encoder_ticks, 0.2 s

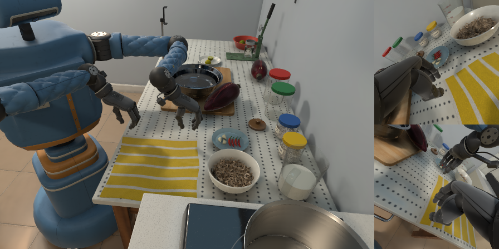R joints 108 -7 -94 105 -122 73 -103, 401 188 85, 0 0 -100, 74 68 0, 27, tips 17 25 124, 25 68 125, 6 69 125, -15 70 121. L joints 102 60 -90 114 56 -101 106, 559 361 78, -1 -2 -100, -57 -82 2, 27, tips 17 -25 124, 25 -68 125, 6 -69 125, -15 -70 121. Torso joints 216. Camera 1110 -119 647, -60 52 -61, 64 77 3
3280,1969,983,3248,663,2881,874,27,17,25,124,25,68,125,6,69,125,-15,70,121,3212,2726,1024,3351,2683,895,3258,27,17,-25,124,25,-68,125,6,-69,125,-15,-70,121,216

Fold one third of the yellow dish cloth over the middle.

3260,1966,983,3242,650,2879,858,29,17,24,124,25,70,125,6,70,124,-15,71,121,3211,2726,1023,3351,2683,895,3260,29,17,-24,124,25,-70,125,6,-70,124,-15,-70,121,216
